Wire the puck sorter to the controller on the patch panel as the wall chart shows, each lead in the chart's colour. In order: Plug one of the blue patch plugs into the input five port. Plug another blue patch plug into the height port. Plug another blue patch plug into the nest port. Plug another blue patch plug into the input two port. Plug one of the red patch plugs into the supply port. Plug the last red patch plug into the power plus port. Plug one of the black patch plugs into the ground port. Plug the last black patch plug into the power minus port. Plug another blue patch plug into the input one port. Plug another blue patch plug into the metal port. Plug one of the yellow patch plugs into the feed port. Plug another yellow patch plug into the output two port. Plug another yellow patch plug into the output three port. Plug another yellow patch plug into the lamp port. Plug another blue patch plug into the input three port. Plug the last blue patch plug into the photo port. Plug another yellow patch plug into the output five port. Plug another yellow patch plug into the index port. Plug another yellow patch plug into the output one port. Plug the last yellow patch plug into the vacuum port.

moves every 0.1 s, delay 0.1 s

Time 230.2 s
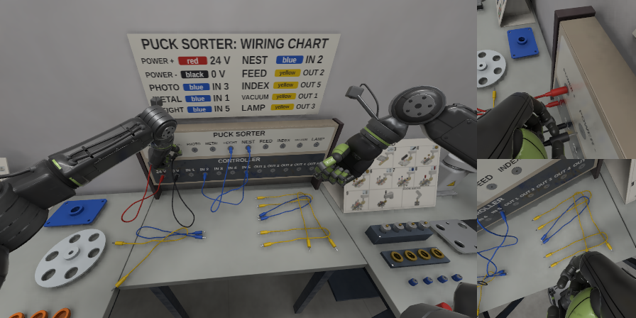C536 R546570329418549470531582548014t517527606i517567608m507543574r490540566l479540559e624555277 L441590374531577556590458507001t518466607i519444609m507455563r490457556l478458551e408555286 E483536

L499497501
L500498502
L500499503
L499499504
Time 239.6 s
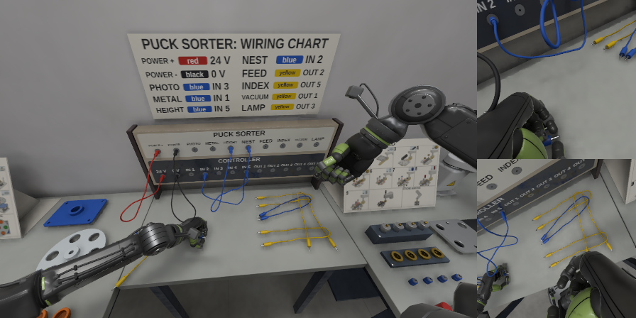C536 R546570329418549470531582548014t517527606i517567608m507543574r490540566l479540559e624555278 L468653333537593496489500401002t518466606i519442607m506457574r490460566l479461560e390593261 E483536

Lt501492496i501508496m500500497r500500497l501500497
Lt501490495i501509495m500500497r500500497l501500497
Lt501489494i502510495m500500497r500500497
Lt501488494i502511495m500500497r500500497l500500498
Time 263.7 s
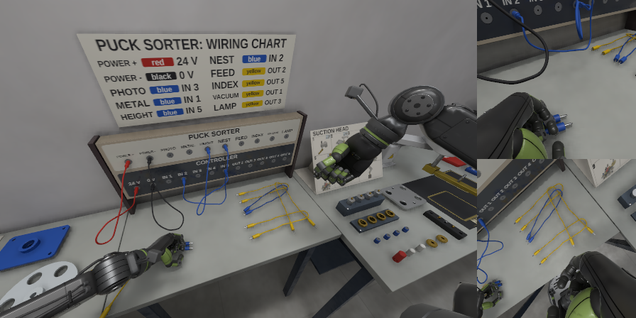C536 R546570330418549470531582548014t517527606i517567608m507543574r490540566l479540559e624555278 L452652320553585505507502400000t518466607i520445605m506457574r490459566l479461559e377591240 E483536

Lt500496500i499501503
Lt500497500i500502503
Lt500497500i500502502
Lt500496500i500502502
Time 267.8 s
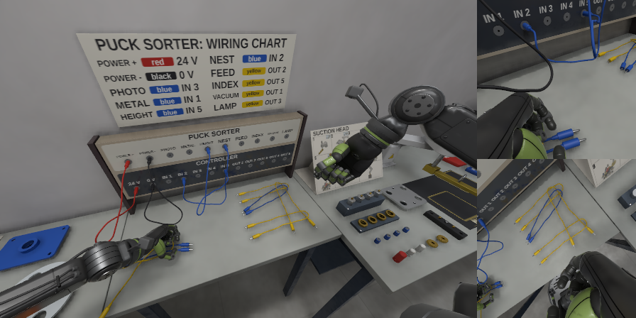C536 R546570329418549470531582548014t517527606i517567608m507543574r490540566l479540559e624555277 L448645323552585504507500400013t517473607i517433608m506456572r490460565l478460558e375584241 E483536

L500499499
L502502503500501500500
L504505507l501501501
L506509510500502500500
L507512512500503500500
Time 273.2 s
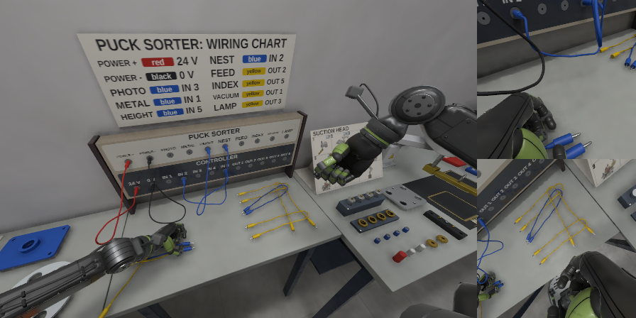C536 R546570330418549470531582549014t517527606i517567608m507543574r490540566l479540559e625555278 L450653329553585503507500400012t518471604i517433608m507456574r490460566l478461560e380589248 E483536

hold
Li500505500
L501503498t499498501i501505500
Li501505500
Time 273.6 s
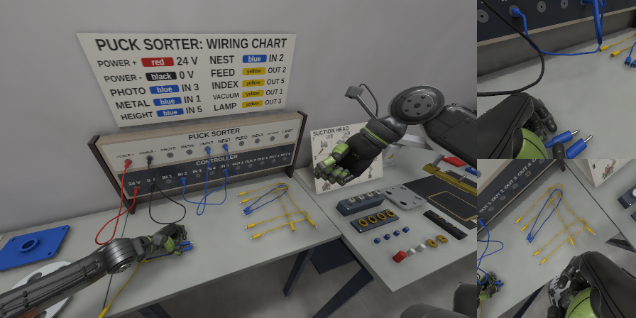C536 R546570330418549470531582548014t517527606i517567608m507543574r490540566l479540559e624555278 L451653329553585503507500400006t518468605i518438608m507456574r490460566l478461560e379589247 E483536

Lt500499501i501505500
Lt499498501i500505500
Lt499502501i500505500
Lt500498500i501504498m500500499
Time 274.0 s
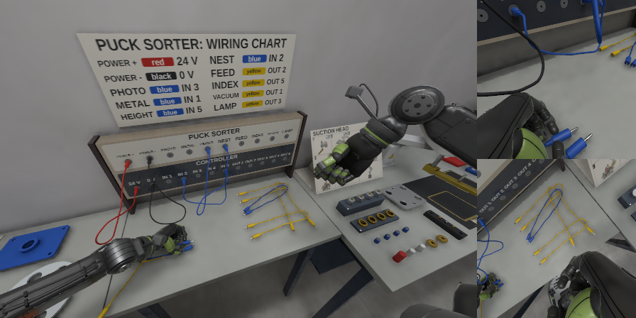C536 R546570330418549470531582548014t517527606i517567608m507543574r490540566l479540559e624555278 L451653329553585503507500400002t518466606i518443609m507456574r490460566l478461560e380589247 E483536

Lt500490496i502510494m500500497r500500498l501500498
Lt501483491i503515489r500500497
Lt502482491i504516489m500500497l501500497
Li504517489m500500497r500500497
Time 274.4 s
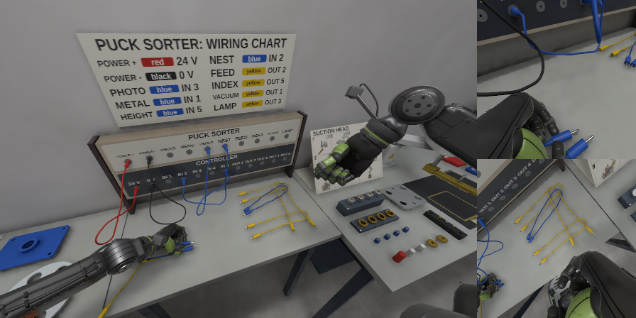C536 R546570330418549470531582548014t517527606i517567608m507543574r490540566l479540559e624555278 L451653329553585503507500400001t518466606i519444608m507456572r490460564l479461558e380590247 E483536

Lt502482490m500500497r500500497l501500497
Lm500500497
L499500498m500500497r500500497l500500498
L499498498m500500497l500500498
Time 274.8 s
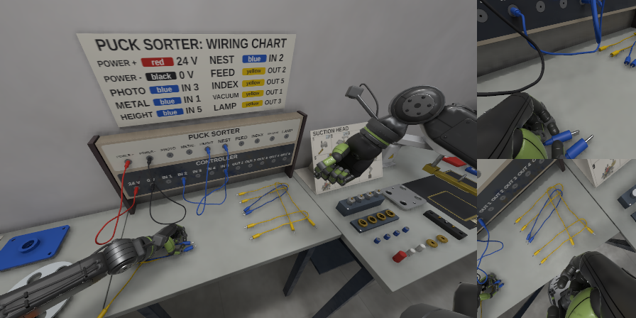C536 R546570330418549470531582548014t517527606i517567608m507543574r490540566l479540559e624555278 L451653329553585503507500400000t518465606i519444608m507456568r490460561l479461555e380589247 E483536

L499495498
L500491498i504518488m500500497r500499498l500499498
L500485498
L500481498
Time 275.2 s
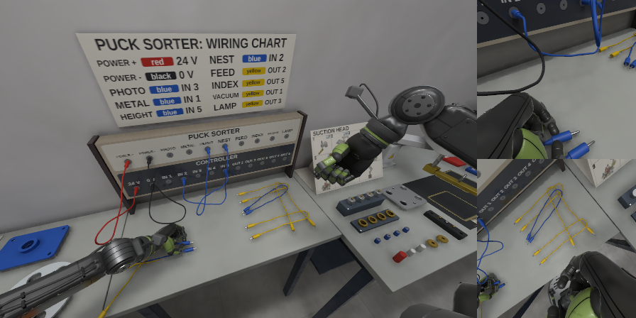C536 R546570329418549470531582548014t517527606i517567608m507543574r490540566l479540559e625555277 L451651328552585503507500400000t517465606i518444609m507456565r490460558l479460553e379588246 E483536

L500486498t503481489m500499498r500499498l500499499
hold
hold
Li504518487r499498499l500499499
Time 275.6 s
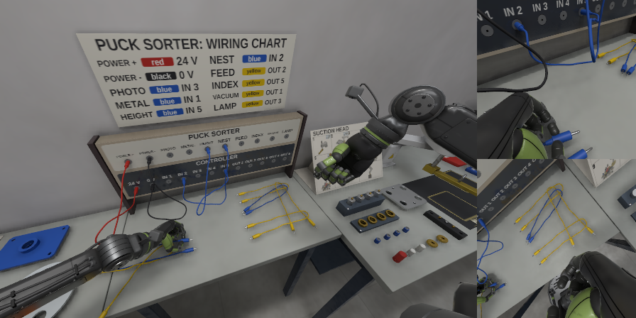C536 R546570329418549470531582548014t517527606i517567608m507543574r490540566l479540559e624555277 L451647328552585503507500400001t517465606i519444609m507455563r490459556l478459552e378587246 E483536

L499498499
L499492499500500499500
L499483497499499498500
L499470492498496495500e492485494
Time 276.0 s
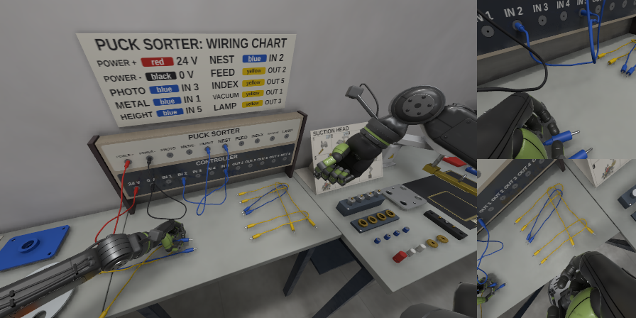C536 R546570329418549470531582548014t517527606i517567608m507543574r490540566l479540559e624555277 L451645328553585503507499400001t517465606i519444609m507455562r490457556l478458551e377585246 E483536

L498460486496493491500
L496454479494491486500
L495452475493489483500
L494450474494489481500
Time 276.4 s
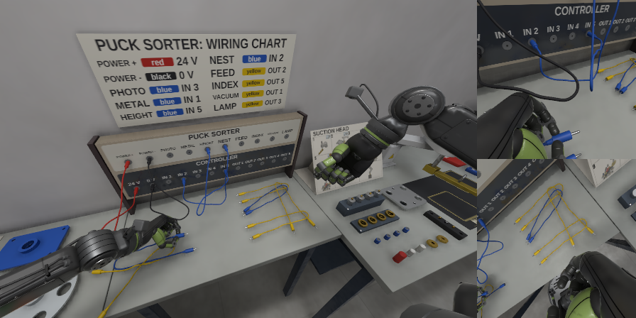C536 R546570329418549470531582548014t517527606i517567608m507543574r490540566l479540559e625555277 L450628321565576505517491402001t517465606i519444609m507455562r490457556l478458551e371578236 E483536

L494449474495490480500
L495450474496490480500
L497450475497491481500
L498449480497491482500
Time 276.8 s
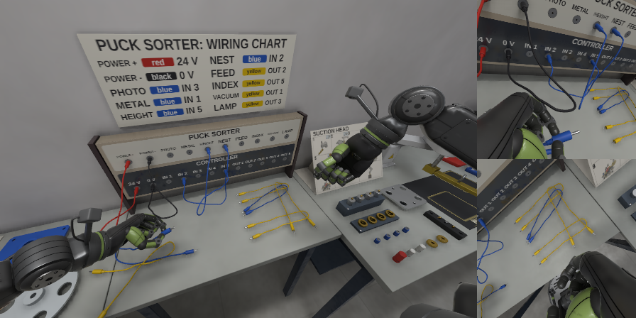C536 R546570330418549470531582548014t517527606i517567608m507543574r490540566l479540559e625555278 L449603310584552513529476407001t517465606i519444609m507455562r490457556l478458551e367570221 E483536

L499447486497491483500
L500446493497491485500
L501446498496491487500
L502445499496492488500e498486500
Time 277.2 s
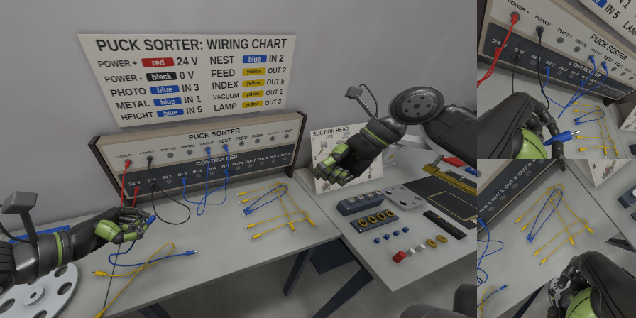C536 R546570330418549470531582548014t517527606i517567608m507543574r490540566l479540559e625555278 L449582307591535523535466412001t517465606i519444609m507455562r490457556l478458551e367563215 E483536

L502445499498492488500
L500445498499492487500
L499444496499492487500
L499443497500492488500
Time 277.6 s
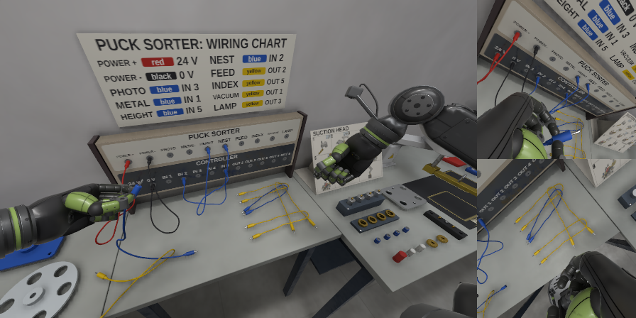C536 R546570330418549470531582548014t517527606i517567608m507543574r490540566l479540559e624555278 L449558307592519533538456419001t517465606i519444609m507455562r490457556l478458551e366558215 E483536

L500443498501492488500
L501443498502493488500
L502443498503493489500e500485514
L500443499504493489500
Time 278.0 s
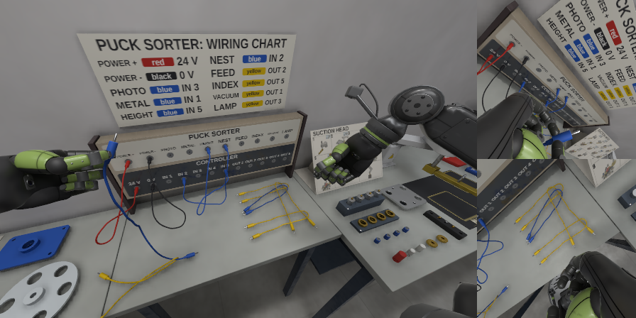C536 R546570330418549470531582548014t517527606i517567608m507543574r490540566l479540559e625555278 L449533307590503544539451422001t517465606i519444609m507455562r490457556l478458551e367553221 E483536

L499444499504493489500
L499447498504494490500
L500451497505494492500
L500462498504496494500
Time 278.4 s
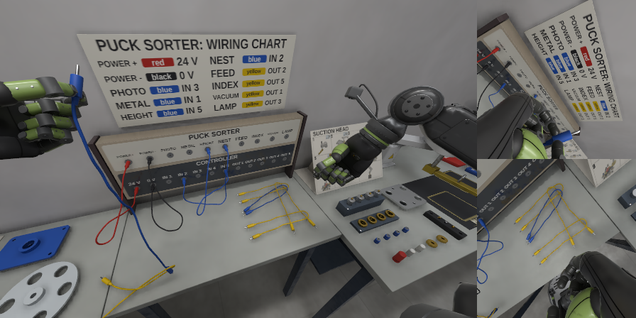C536 R546570330418549470531582548014t517527606i517567608m507543574r490540566l479540559e625555278 L449510307584487552540449423001t517465606i519444609m507455562r490457556l478458551e368546229 E483536

L500474499503497496500
L500488499
L499496498501500499500
L499499498
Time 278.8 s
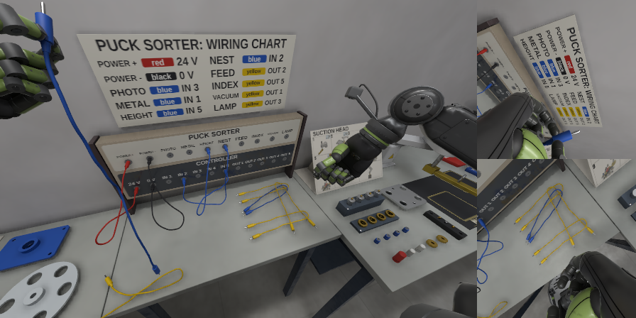C536 R546571330418549470531582548014t517527606i517567608m507543574r490540566l479540559e624555278 L449501307582482555540450423001t517465606i519444609m507455562r490457556l478458551e369544232 E483536

L499499498501500500500
hold
hold
hold
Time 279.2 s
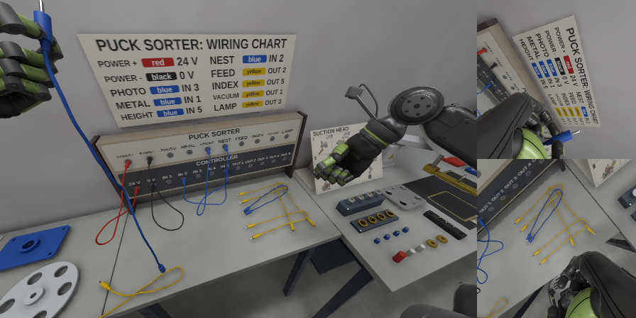C536 R546570330418549470531582548014t517527606i517567608m507543574r490540566l479540559e625555278 L449501307582481554540450423001t517465606i519444609m507455562r490457556l478458551e369544232 E483536

hold
hold
hold
hold
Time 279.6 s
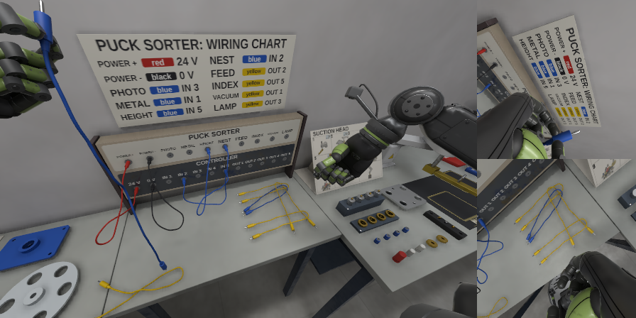C536 R546570330418549470531582548014t517527606i517567608m507543574r490540566l479540559e625555278 L449501307582481554540451423001t517465606i519444609m507455562r490457556l478458551e369544232 E483536

hold
hold
hold
hold
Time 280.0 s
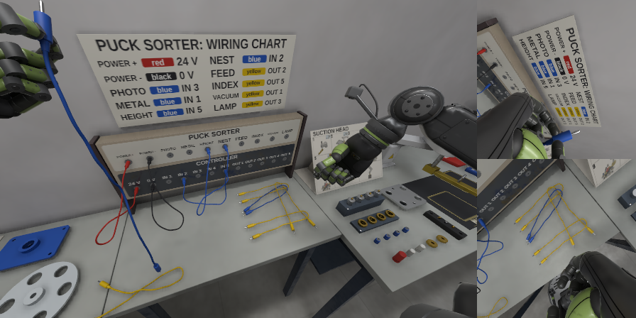C536 R546570330418549470531582548014t517527606i517567608m507543574r490540566l479540559e625555278 L449501307582481554540450423001t517465606i519444609m507455562r490457556l478458551e369544232 E483536

hold
hold
hold
hold
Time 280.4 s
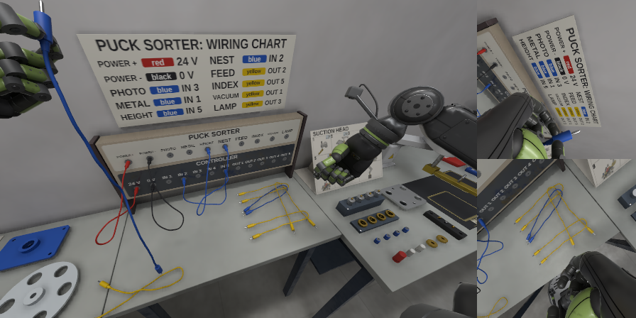C536 R546570330418549470531582548014t517527606i517567608m507543574r490540566l479540559e625555278 L449501307582481554540450423001t517465606i519444609m507455562r490457556l478458551e369544232 E483536

hold
hold
hold
hold
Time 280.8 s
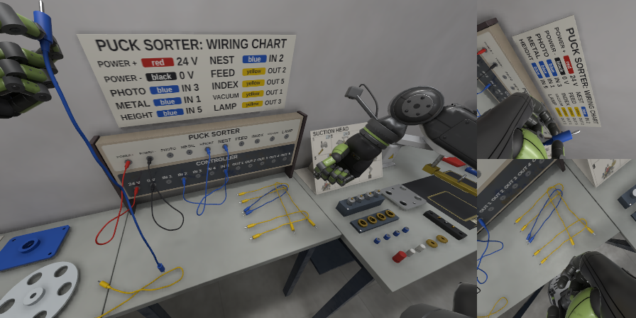C536 R546570330418549470531582548014t517527606i517567608m507543574r490540566l479540559e625555278 L449501307582481554540451423001t517465606i519444609m507455562r490457556l478458551e369544232 E483536

hold
hold
hold
L506502501
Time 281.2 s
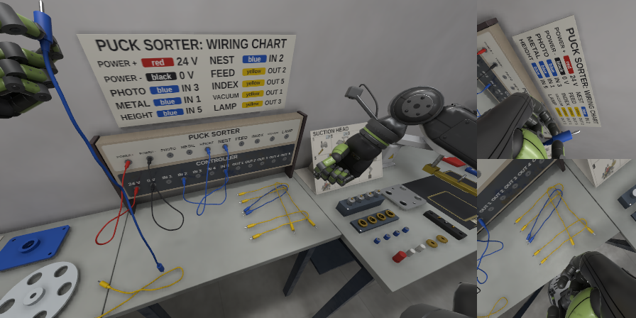C536 R546570330418549470531582548014t517527606i517567608m507543574r490540566l479540559e625555278 L449501307582481554540451423001t517465606i519444609m507455562r490457556l478458551e369544232 E483536

L514505504499500501500
L525508509498500503500e508488522
L534510513498501504500
L540512514497501504500
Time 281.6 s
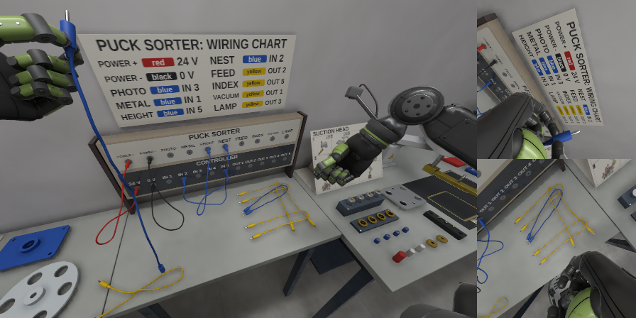C536 R546570330418549470531582548014t517527606i517567608m507543574r490540566l479540559e625555278 L457503311582484554541450424001t517465606i519444609m507455562r490457556l478458551e372540241 E483536

L542512514497501504500e524493550
L541513514498501504500e532507561
L541515514498501504500e538515563
L541515514498501505500e540512554
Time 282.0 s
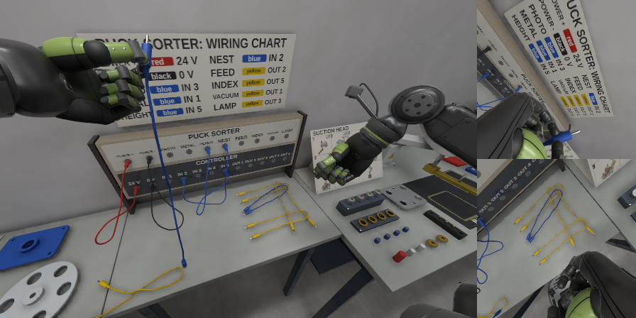C536 R546570330418549470531582548014t517527606i517567608m507543574r490540566l479540559e624555278 L477511318584493553543450425001t517465606i519444609m507455562r490457556l478458551e385541265 E483536

L542514514498501505500e540505543
L542513515498501505500e541502536
L542513515498501505500e542505533
L540513515499501505500e546514532
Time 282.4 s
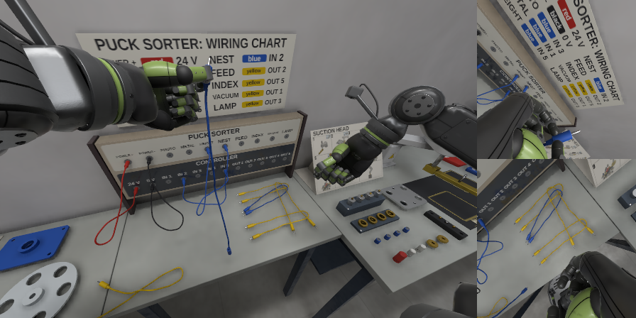C536 R546570329418549470531582548014t517527606i517567608m507543574r490540566l479540559e624555277 L493516324586500552545451426001t517465606i519444609m507455562r490457556l478458551e402543281 E483536

L536515515499500505500e545516527
L523520514498498505500
L509524512497496506500
L491524512497493506500
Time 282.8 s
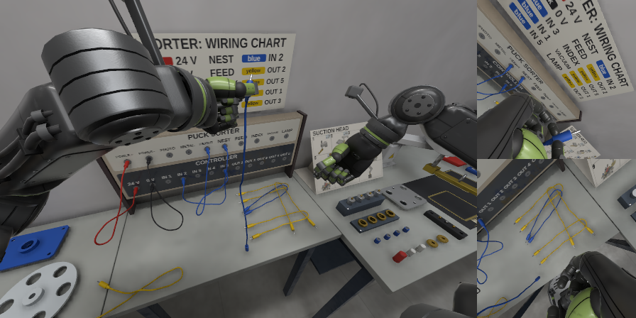C536 R546570329418549470531582548014t517527606i517567608m507543574r490540566l479540559e624555277 L506525331585509553550452428001t517465606i519444609m507455562r490457556l478458551e414548289 E483536

L476522514496491506500
L465518517496490507500
L459514520495490507500
L458513519495489507500e481497490
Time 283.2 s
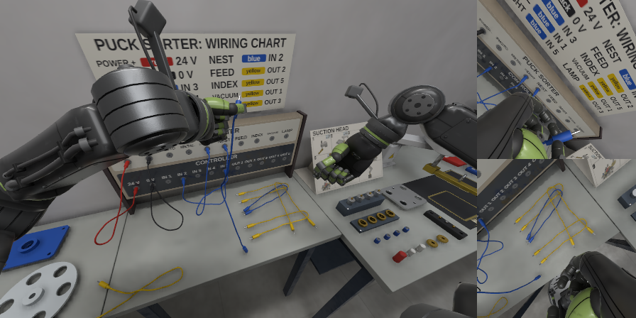C536 R545570329418549470531582549014t517527606i517567608m507543574r490540566l479540559e624555278 L493535341574521563565454439001t517465606i519444609m507455562r490457556l478458551e409550287 E483536

L458516517494488508500e484497491
L461525514492485510500e491499495
L464538511490482512500e498501499
L467547510489481514500
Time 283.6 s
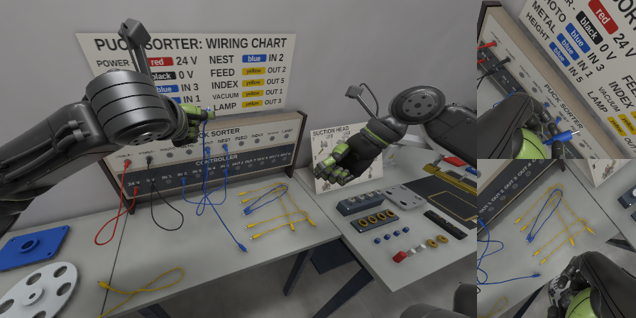C536 R546570329418549470531582548014t517527606i517567608m507543574r490540566l479540559e624555277 L475547348555539574582459460001t517465606i519444609m507455562r490457556l478458551e404550284 E483536

L469553509487480515500e507506505
L469556507486480514500e510504506
L468556507486480514500e512507507
L469557508485482513500e514512508
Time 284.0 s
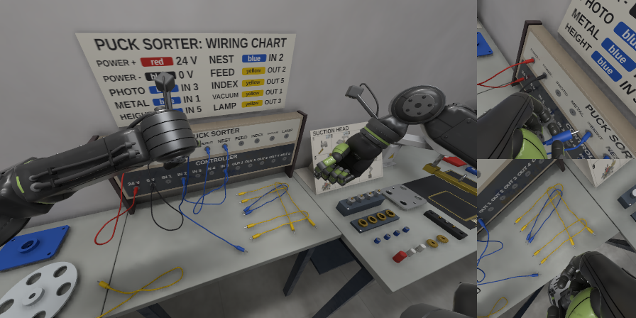C536 R546570329418549470531582548014t517527606i517567608m507543574r490540566l479540559e624555277 L462569351527559576595471489001t517465606i519444609m507455562r490457556l478458551e407553286 E483536

L472558510485484512500e516518509
L475557515486485510500e519521509
L477555519487487509500e520521508
L477551518489490507500e519518507
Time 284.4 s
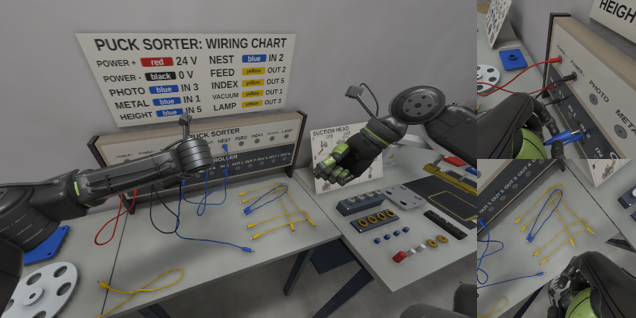C536 R546571329418549470531582548014t517527606i517567608m507543574r490540566l479540559e624555277 L450595357499577564598488516001t517465606i519444609m507455562r490457556l478458551e415561290 E483536

L478546514491492505500
L479535508494494504500
L479527504496496502500
L478520502497498501500
